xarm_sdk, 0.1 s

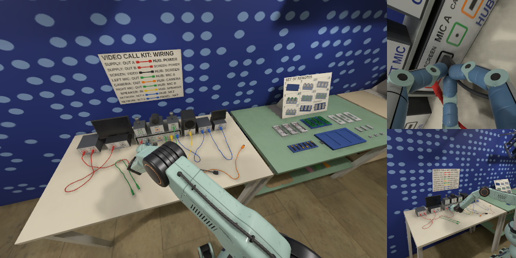R 680 361 40, 91 -9 -41, -41 5 -91, 4, tips 0 -14 147, 8 0 142, -7 2 142. Base. Head -14 44. Camera 53 190 731, 70 -17 -69, -24 -97 0
arm.set_servo_cartesian([679.6, 361.3, 40.5, -114.2, 0.7, -95.9])
arm.set_gripper_position(22)
arm.move_thumb(0.0, -14.2, 146.7)
arm.move_index(8.2, 0.4, 142.3)
arm.move_middle(-6.9, 1.7, 142.0)
base.move(0.0, 0.0, 0.0)
head.move(-14.0, 43.9)

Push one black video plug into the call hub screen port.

arm.set_servo_cartesian([676.9, 360.9, 41.1, -114.2, 0.8, -95.8])
arm.set_gripper_position(148)
arm.move_thumb(0.0, -18.1, 146.7)
arm.move_index(18.8, 12.1, 148.4)
arm.move_middle(-19.0, 12.4, 148.1)
base.move(-0.1, 0.0, 0.0)
